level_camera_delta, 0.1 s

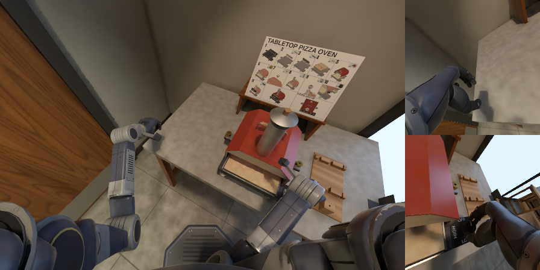R 377 630 179, 0 100 0, 94 0 34, 27, tips 16 25 124, 24 67 125, 5 67 125, -10 43 56, -22 41 51. L -231 619 472, 4 98 21, -17 21 -96, 39, tips 15 -20 124, 24 -74 125, 6 -74 125, -10 -41 66, -21 -39 59. Base. Head 0 53. Camera 762, 0 80 60, 100 0 0

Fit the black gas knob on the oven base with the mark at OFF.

R503505499500499500485t502531489i498483495m500487495r500500500l501499501 L500500500500500500499t500500500i500500500m500501500r500500499l500500500 B500500500 E500500
